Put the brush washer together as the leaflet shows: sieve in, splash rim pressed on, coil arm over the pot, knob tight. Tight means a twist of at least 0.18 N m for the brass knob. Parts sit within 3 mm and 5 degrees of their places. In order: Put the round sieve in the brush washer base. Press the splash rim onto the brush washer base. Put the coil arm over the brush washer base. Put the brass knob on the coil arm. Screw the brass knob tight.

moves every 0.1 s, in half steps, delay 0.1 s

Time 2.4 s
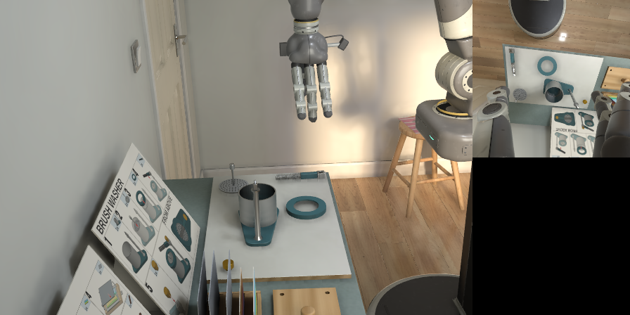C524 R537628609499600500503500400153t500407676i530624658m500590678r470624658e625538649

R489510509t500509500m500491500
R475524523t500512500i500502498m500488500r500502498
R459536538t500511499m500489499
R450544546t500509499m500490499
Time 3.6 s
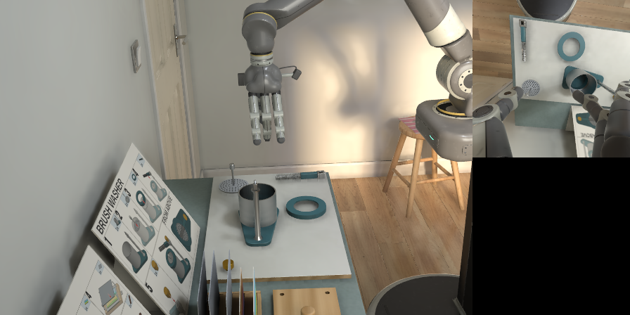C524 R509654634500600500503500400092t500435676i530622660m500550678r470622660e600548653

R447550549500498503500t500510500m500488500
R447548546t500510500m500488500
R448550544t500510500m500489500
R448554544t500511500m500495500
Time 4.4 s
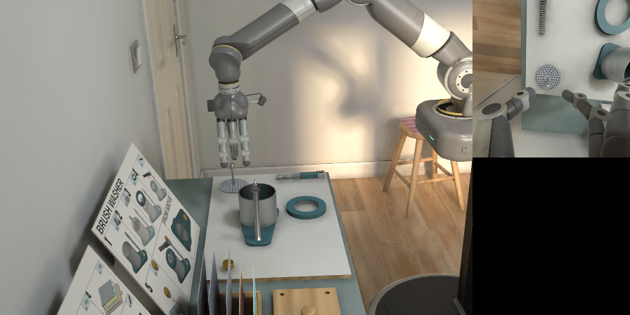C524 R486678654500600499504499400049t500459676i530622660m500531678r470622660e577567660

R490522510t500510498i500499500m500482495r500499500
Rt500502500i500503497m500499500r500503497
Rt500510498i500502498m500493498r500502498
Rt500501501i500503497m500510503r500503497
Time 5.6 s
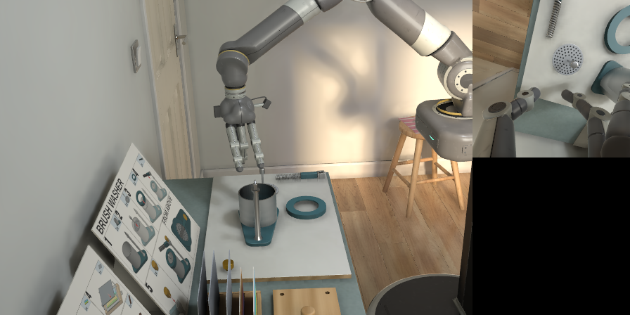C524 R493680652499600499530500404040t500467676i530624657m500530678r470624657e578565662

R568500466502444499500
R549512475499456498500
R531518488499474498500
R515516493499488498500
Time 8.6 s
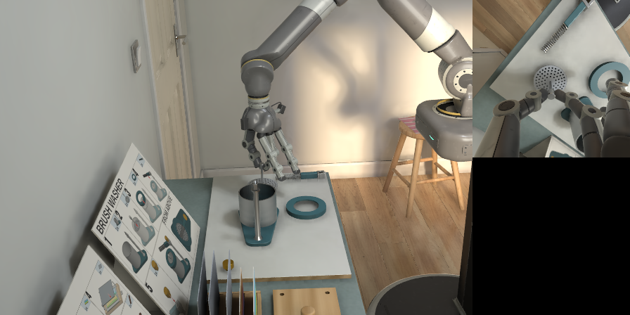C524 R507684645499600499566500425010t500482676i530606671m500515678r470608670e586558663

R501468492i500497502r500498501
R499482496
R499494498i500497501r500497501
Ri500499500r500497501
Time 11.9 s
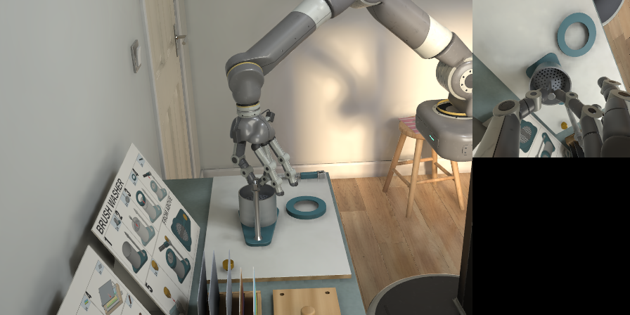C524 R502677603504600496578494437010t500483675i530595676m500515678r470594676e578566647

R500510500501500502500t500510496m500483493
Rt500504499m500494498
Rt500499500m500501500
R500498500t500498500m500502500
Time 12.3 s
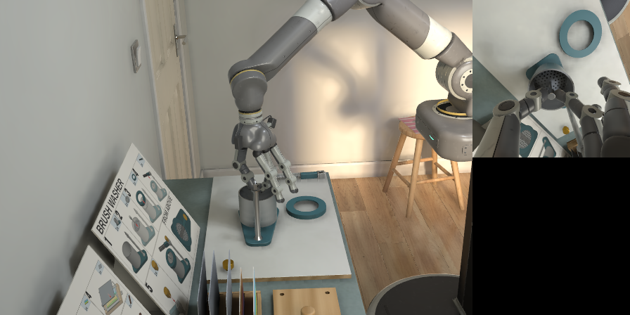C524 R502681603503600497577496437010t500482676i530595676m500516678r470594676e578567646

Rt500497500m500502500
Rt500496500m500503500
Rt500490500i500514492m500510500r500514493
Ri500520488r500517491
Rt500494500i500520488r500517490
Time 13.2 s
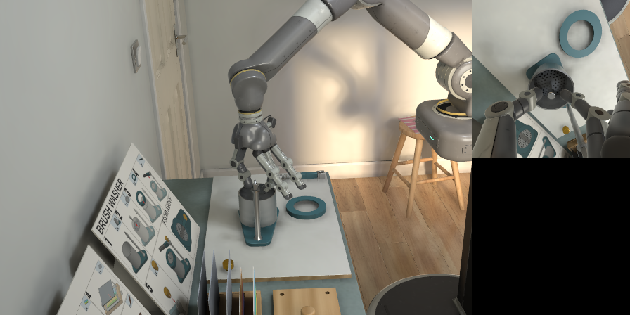C524 R502680603503600497578496437033t500471676i530621660m500527678r470621660e578567646

R538458515
R567470525i500501499
R585492532501500502500t500492500m500509500
R588514532t500483500m500517500
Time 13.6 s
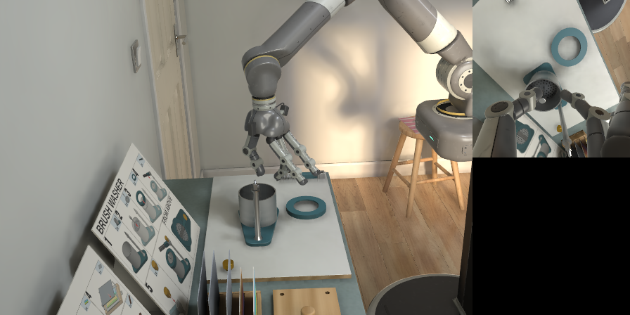C524 R513673607502600497578497437034t500470676i530624657m500527678r470625657e586558650

R582534528t500476500m500523500
R574554525t500473500m500526500
R559568522502500499500t500472499m500527500e506496495
R542574517t500477499m500521500
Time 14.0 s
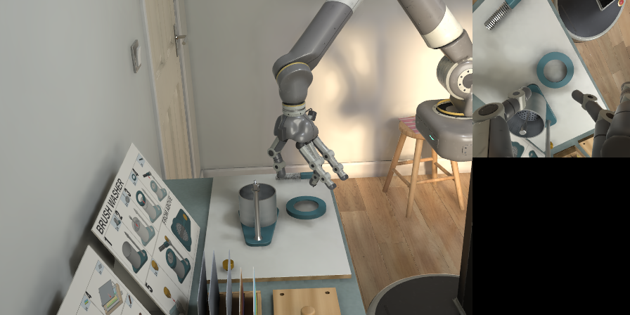C524 R531683613501600498578498437088t500445677i530624657m500555678r470625657e596551653

R526568510
R511550504t500493500
R504530502
hold
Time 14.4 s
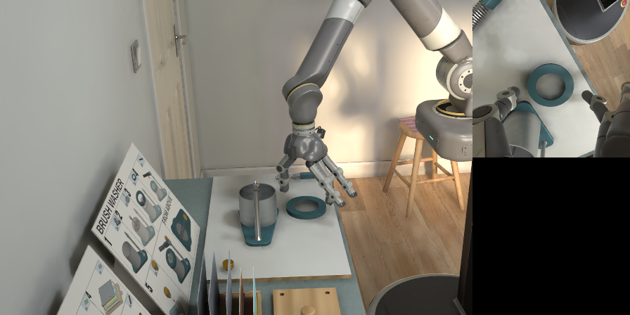C524 R535696615502600498578497437121t500427676i530624657m500571678r470625657e592553651

R498502501
hold
R500500500
R499508498t500505500m500496500
R500524497
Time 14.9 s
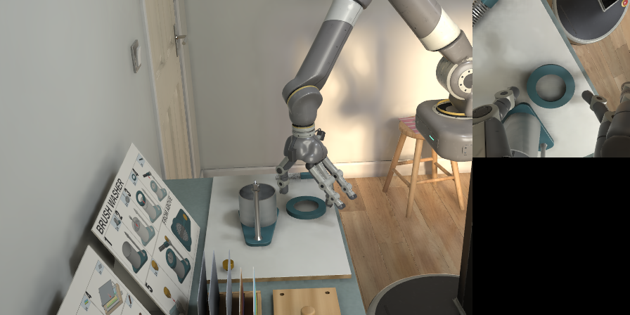C524 R535697615502600498578498437122t500426676i530624657m500571678r470625657e591554651

R500534497t500502500m500501500
R499530498t500504501i500499501m500495501r500499501
R499518498t500501500i500501500m500498500r500500499
R500508500t500502500i500499501m500494500r500499500
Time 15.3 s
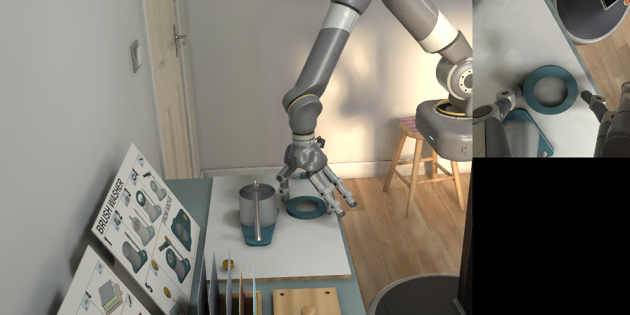C524 R535703615502600498578497437116t500430676i530624657m500569679r470624657e587557650

Rt500509500i500494505m500485500r500497503
Rt500515501i500492507m500477500r500495504
Rt500501500i500505496m500505500r500505496
Rt500499500m500509499
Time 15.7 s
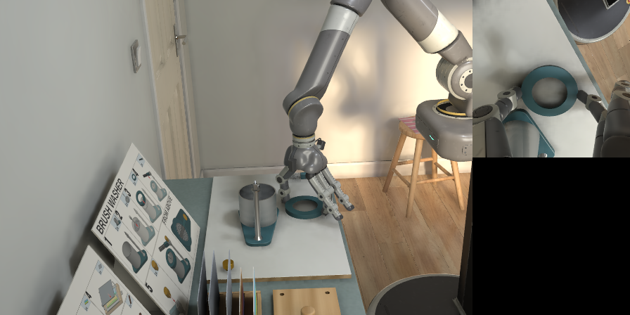C524 R535704615501600499578498437104t500432676i530617664m500559679r470619662e587558649

Rt500505500i500506495m500492499r500504496
Rt500511501i500499501m500479499r500497502
Rt500517500i500493506m500472498r500492506
Ri500490508m500476499r500492506
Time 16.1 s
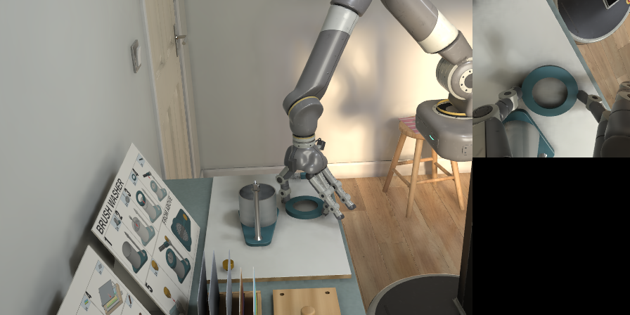C524 R535704615501600499578498437104t500432676i530623659m500559678r470621659e587558649

Rt500519500i500490507m500475498r500492506
Rt500519500i500493505r500492505
Ri500493505r500492505
Rt500518500i500492505r500492505
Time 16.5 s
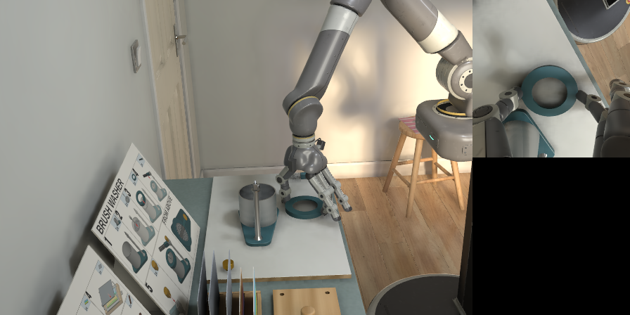C524 R535704615501600498578498437102t500433676i530611668m500558678r470611667e587558649

Ri500495503r500492505
R502496499i500499501r500492505
R503484500i500498501r500491504
R498468501i500498501r500493503
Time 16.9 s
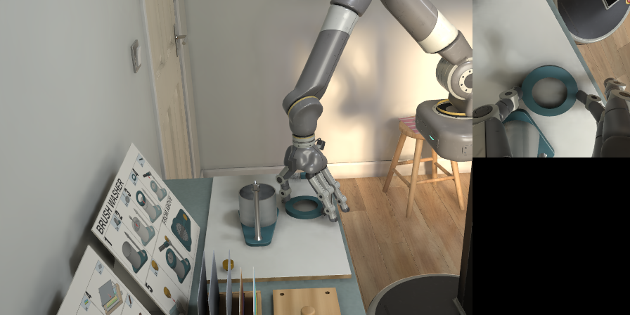C524 R535703615501600498578498437102t500434676i530605672m500558678r470602673e587558649

R496454501i500500499
R497452500i500499500
R497460500i500497501
R497474500i500494503m500474498
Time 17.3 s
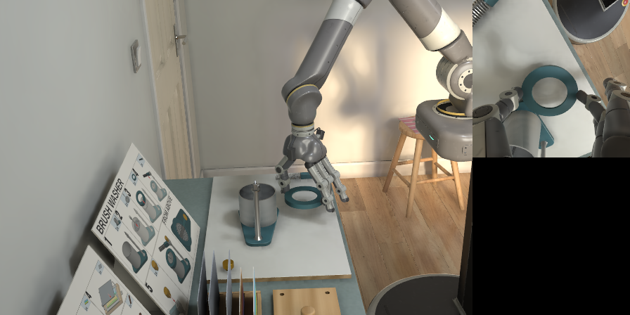C524 R535694615501600498578498437101t500434676i530603672m500558678r470595676e592553651

R497488500
Ri500495502
hold
hold
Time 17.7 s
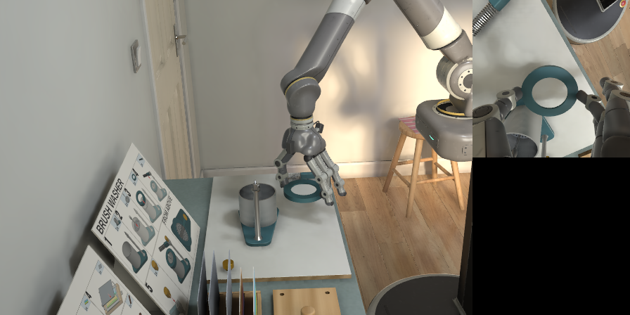C524 R534691615502600498578498437102t500433676i530596676m500559678r470595676e594552652

R497476500
R492450496
R477430490499500498500
R458424483497500497500
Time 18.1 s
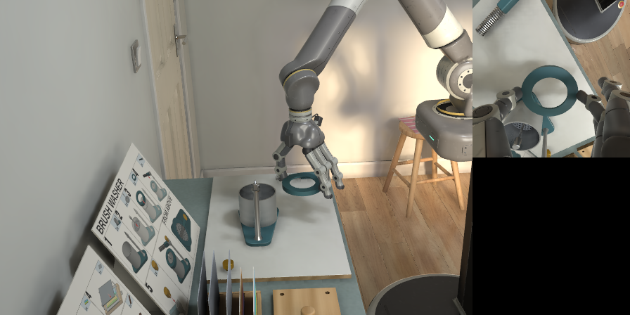C524 R533683614502600498578498437102t500433676i530595676m500559678r470595676e596550652

R440434477496500495500
R430450474496500495500
R418470472495500494500
R411490469495500494500
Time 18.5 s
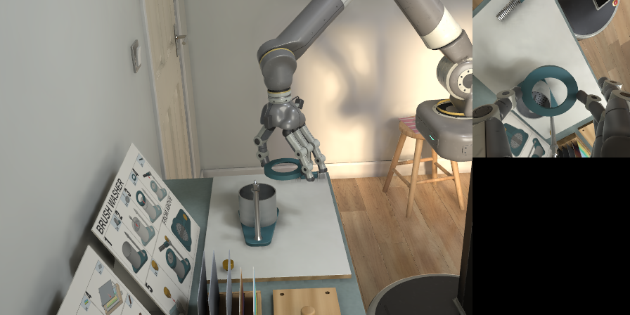C524 R519670609505600495578493437102t500433676i530595676m500559678r470595676e594552652

R419518473495500497500
R435538478496500498500
R461540487
R483534495498500501500
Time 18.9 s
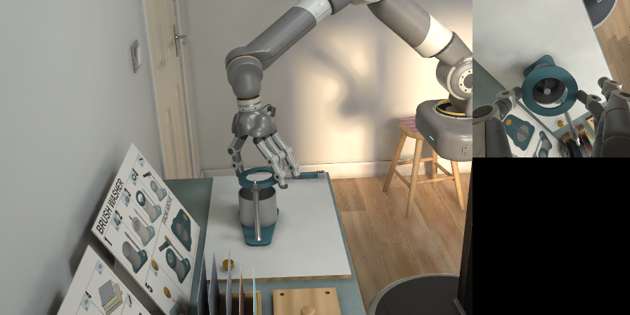C524 R503674603509599492577488438102t500433676i530595676m500559678r470595676e579565650

R494518499
R498506501
hold
hold
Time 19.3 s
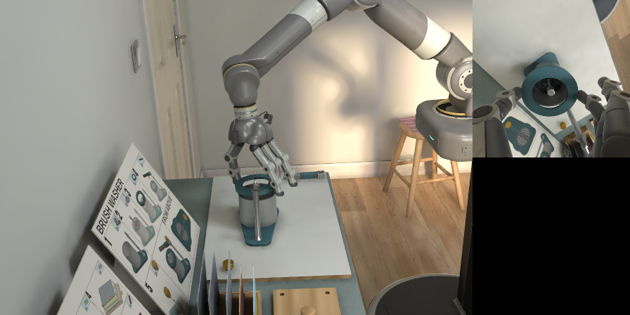C524 R502678603508599492577488438102t500433676i530595676m500559678r470595676e576568649

R500506500
R500512500
R500512500
R500510500
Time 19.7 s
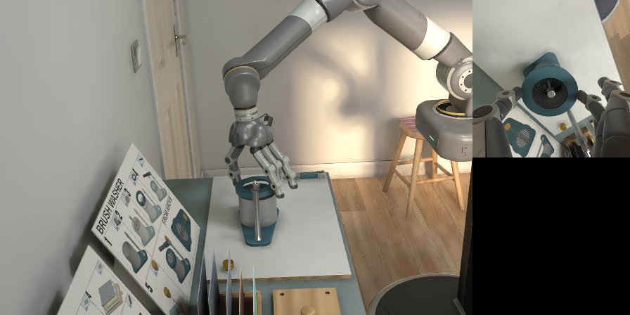C524 R502680603508599491577488438102t500433676i530595676m500559678r470595676e576569649

R500508500
R502508499
R503506497501500502500
R503506497504500505500
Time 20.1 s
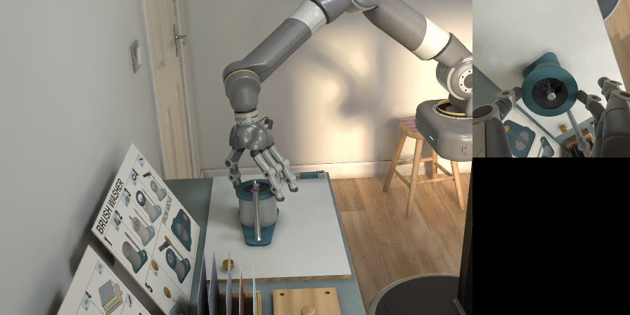C524 R502682603508599492577489438102t500433676i530595676m500559678r470595676e575569649

R502508499505500506500
R502508499505500506500
R502506499505500506500
R502508499504500505500
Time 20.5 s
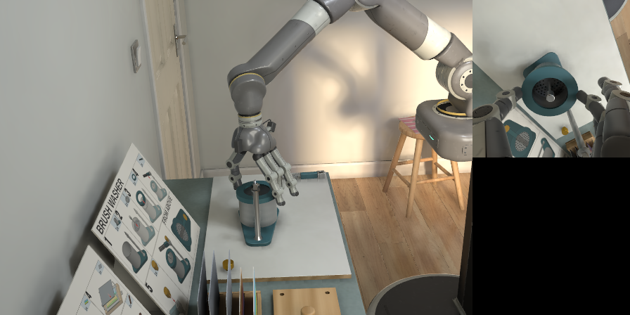C524 R502683602503600495578494437102t500434676i530595676m500559678r470595676e576568647

R502510499
R500508500
R500506500500500500500
R500502500
R500500500
R500498500
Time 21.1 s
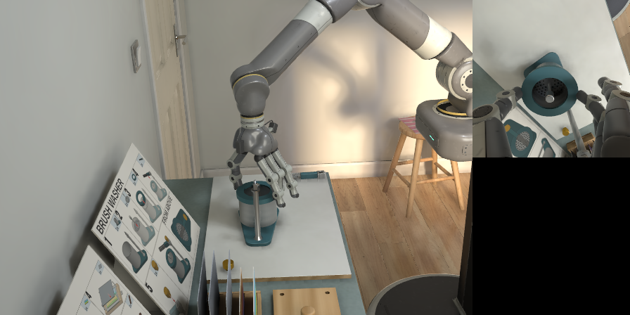C524 R502683602502600496578496437102t500434676i530595676m500559678r470595676e577567646

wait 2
Rt500509501m500487500
R499500498t500501500m500500501
R500500500t500499500m500501500
Rt500497500m500502500
R500498500t500496501m500503500
R501494502t500491501i500508496m500510500r500508496
R505474506500504500500t500491501i500517491m500512500r500519490
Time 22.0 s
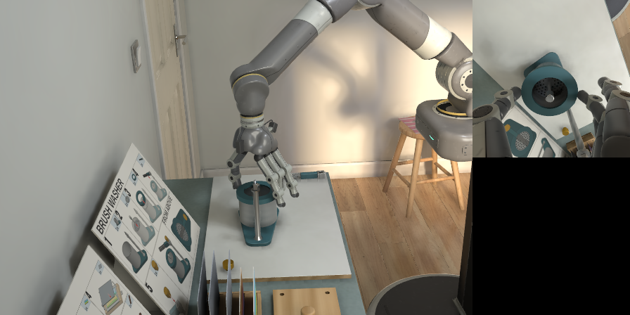C524 R502683602502600496578496437111t500429676i530595676m500563678r470595676e577567646

R514454517500508500500t500494500i500517490r500520488
R534454542500518500500t500499499i500516489r500518488
R553468565502526499500i500515488m500496499r500513489
R559486576503530500500t500507500m500489500
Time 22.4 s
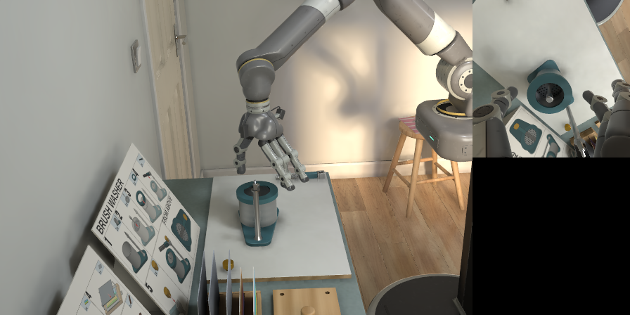C524 R508675609501600496571497429127t500423676i530616664m500573678r470619662e583561649

R563500575502532499500t500508500m500489500
R563512575502532499500t500509500m500488500
R563520578502532499500t500508500m500488500
R563524575503532497500t500508500m500488500
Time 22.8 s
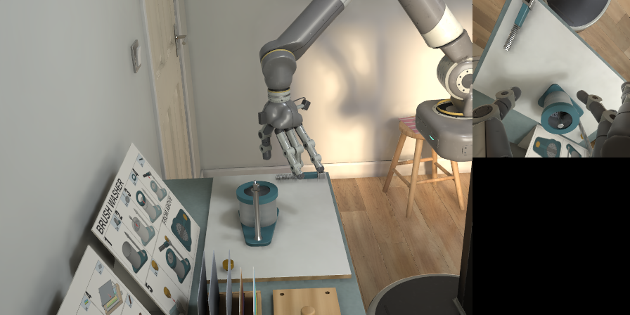C524 R522676626500600497551498414105t500431676i530624657m500559678r470619662e596550655

R561524575503530497500t500508500m500488500
R559530573502530499500t500509500m500488500
R559534573502530499500t500510500m500488500
R559538573502530499500t500510500m500488500
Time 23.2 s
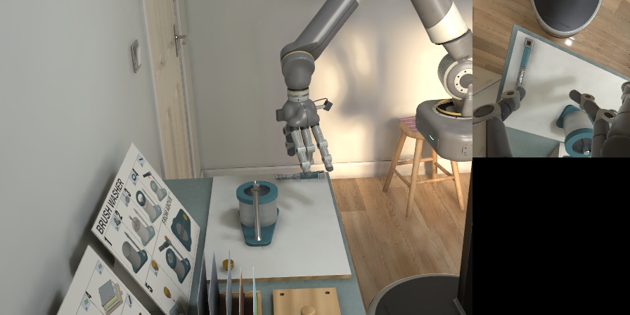C524 R536682643500600498529498404081t500440676i530624657m500544678r470619662e605545659

R555540571503528500500t500510500m500495500
R551542566503526500500t500510500m500495500
R544540560501524502500t500511500m500496500
R531536542500516500500t500512500
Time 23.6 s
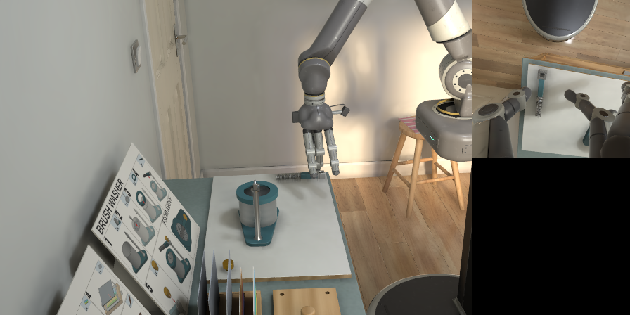C524 R548691658499600499507499400061t500451676i530624657m500535678r470619662e608544662

R519528523500510500500t500512500
R509516511t500502499i500500501m500496499r500505496
Rt500505498i500498502m500489497r500503498
Rt500502500i500500501m500498500r500505495
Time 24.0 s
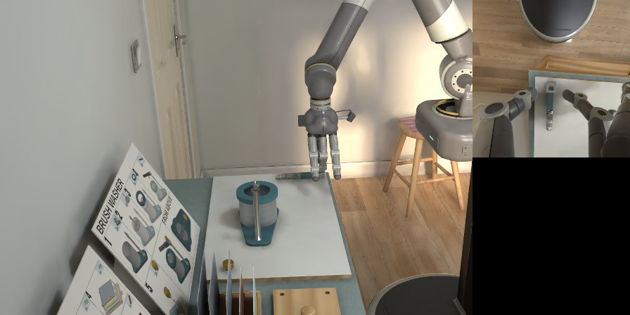C524 R552696663499600499500499400047t500461676i530625656m500531678r470620661e607545664

Rt500507499i500497502m500495499r500501499
R499502498t500503501i500503497m500500502r500503497
R499516498t500504500m500500501
R500532500t500504501
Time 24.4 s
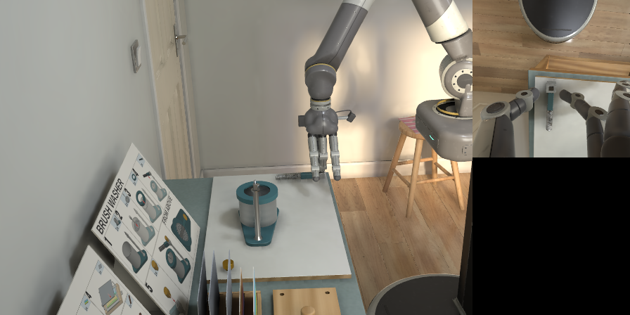C524 R551697663499600499501500400037t500466675i530620661m500526678r470624658e607545664

R500532500t500504500
R502524499t500499500m500499500
R500514497t500503499i500503497m500494498r500498502
R500504500500502500500t500503500i500504496m500501500r500500501
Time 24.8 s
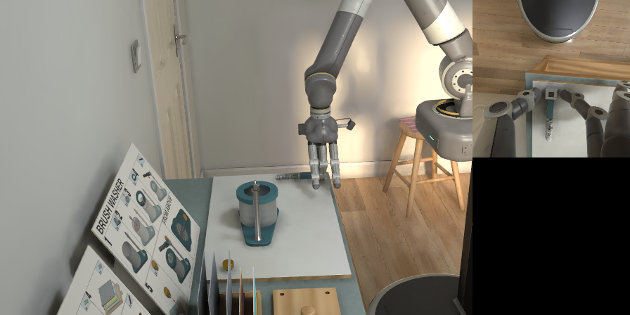C524 R552703663499600499501499400035t500468676i530621661m500526678r470625657e601548665

Rt500503499i500503497m500496499r500499501
R500500500500500500500t500507498i500501499m500490497r500496504
Rt500515495i500499501m500477491r500494505
Rt500502501i500506495m500499502r500503497
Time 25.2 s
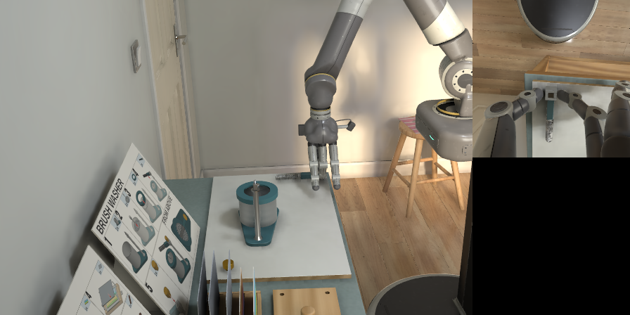C524 R551703663499600500500500400021t500474674i530618663m500518675r470621660e601548665

Rt500501500i500506494m500500501r500504496
Rt500511497i500502498m500483494r500499501
Rt500522491i500496503m500467482r500492506
R500498500t500523490i500494505m500466481
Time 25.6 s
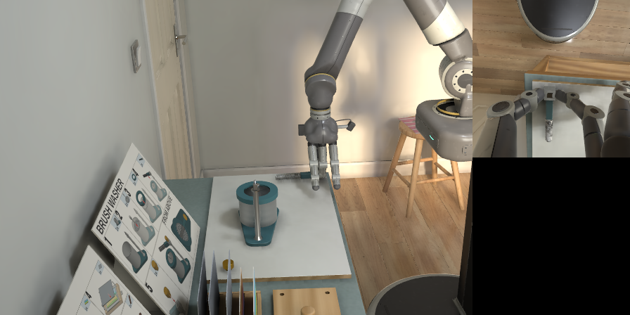C524 R551703663499600500500500400017t500476674i530619662m500516676r470621660e601548665

R500486497t500525489i500494505m500464480r500492506
R498470494500504500500i500495503r500492505
R492456484500508500500i500496503r500492505
R487450474500512500500t500524490i500496503r500492505
